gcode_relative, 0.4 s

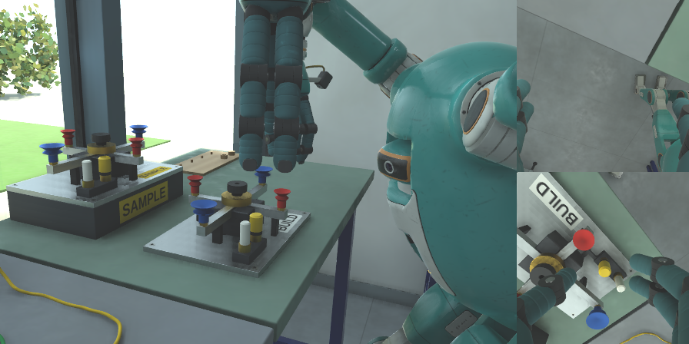R 369 113 994, -1 4 -100, -52 86 4, 49, tips 0 -33 146, 12 32 147, -12 32 147. L 392 465 1088, 0 0 -100, 0 -100 0, 126, tips 0 75 145, 12 -74 147, -12 -74 147. Base. Camera 390 826 1150, 3 -96 -26, -100 -4 3

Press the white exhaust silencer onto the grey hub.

T1 G91 G1 X-51.3 Y-60.1 Z17.5 A-0.9 B-0.3 C0.0 S49.6
